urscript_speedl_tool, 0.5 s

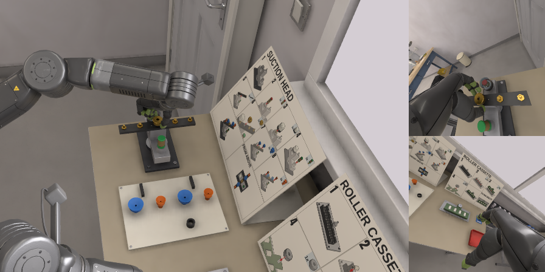R -58 662 238, 0 100 0, 100 0 7, 96, tips 15 -12 123, 21 106 124, 4 106 125, -13 107 122, -28 104 102. L -35 833 803, 0 100 0, 65 0 -76, 32, tips 15 -24 124, 24 -70 125, 6 -70 125, -10 -40 66, -21 -39 59. Base. Camera 954, 8 74 67, 99 -11 0

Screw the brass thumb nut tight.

speedl(in_tool([0.000, 0.000, 0.000, 0.00, 0.00, 0.00]), a=5) # right
rq_move(0) # right
set_thumb([0.000, 0.000, 0.000]) # right
set_index([0.000, 0.000, 0.000]) # right
set_middle([0.000, 0.000, 0.000]) # right
set_ring([0.000, 0.000, 0.000]) # right
set_little([0.000, 0.000, 0.000]) # right
speedl(in_tool([0.001, 0.001, -0.002, 0.00, 0.01, 0.19]), a=5) # left
rq_move(232) # left
set_thumb([0.000, -0.008, 0.000]) # left
set_index([-0.002, 0.005, 0.000]) # left
set_middle([0.000, 0.009, 0.000]) # left
set_ring([0.000, 0.000, 0.000]) # left
set_little([0.000, 0.000, 0.000]) # left
set_base([0.000, 0.000, 0.000])
